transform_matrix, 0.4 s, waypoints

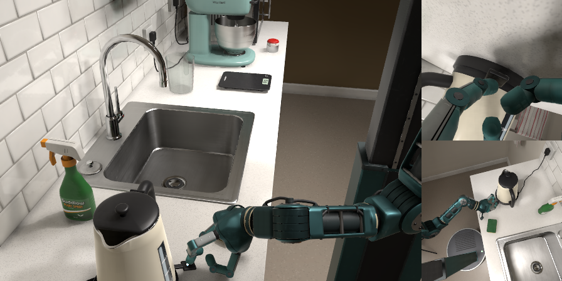R 219 -482 47, 25 -72 -64, 94 33 -1, 10, tips 0 0 152, 17 10 113, -17 10 113. Camera 784 -333 709, -83 -16 -53, -19 98 0
matrix: -0.223 0.943 0.247 0.219 0.605 0.333 -0.724 -0.482 -0.765 -0.012 -0.644 0.047; gripper: 0.010; thumb: 0.000 0.000 0.152; index: 0.017 0.010 0.113; middle: -0.017 0.010 0.113

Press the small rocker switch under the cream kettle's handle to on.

matrix: -0.226 0.943 0.245 0.215 0.610 0.333 -0.719 -0.472 -0.759 -0.013 -0.651 0.079
